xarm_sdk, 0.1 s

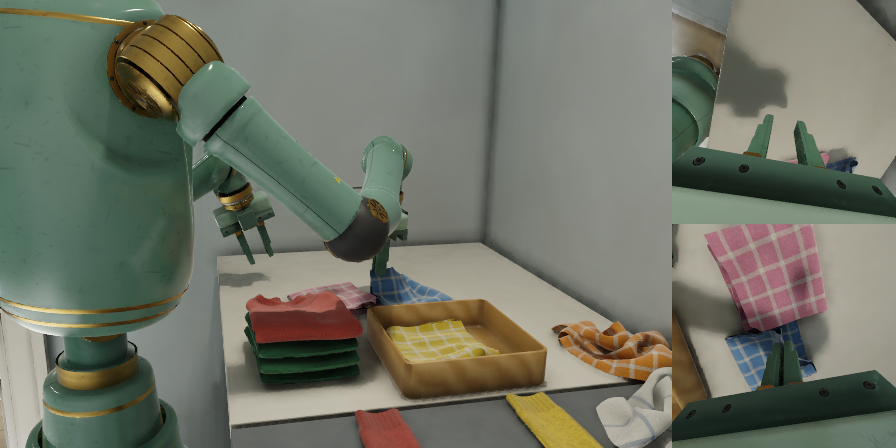R 491 -135 867, 2 9 -100, 23 97 10, 2. L 360 93 862, 35 -2 -94, 89 -30 34, 30. Base. Camera -233 -977 1222, 58 78 -24, 81 -59 1
right.set_servo_cartesian([491.5, -134.5, 867.0, 174.5, 0.0, 166.8])
right.set_gripper_position(19)
left.set_servo_cartesian([359.9, 92.5, 862.1, 160.0, -5.2, 73.4])
left.set_gripper_position(235)
base.move(0.0, 0.0, 0.0)

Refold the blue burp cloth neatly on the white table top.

right.set_servo_cartesian([491.5, -128.7, 852.6, 171.5, 0.0, 167.3])
right.set_gripper_position(0)
base.move(0.1, 0.1, 0.0)
